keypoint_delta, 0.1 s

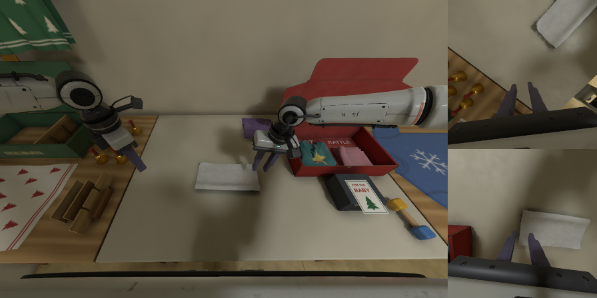R 138 481 313, -13 99 0, -99 -13 4, 33. L -283 409 280, 1 100 1, 75 0 -66, 31. Base. Head 0 50. Camera 550, 0 77 64, 100 0 0

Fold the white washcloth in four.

R500502499494499503504500500 L497499498495500502501500495 B500500500 E500500
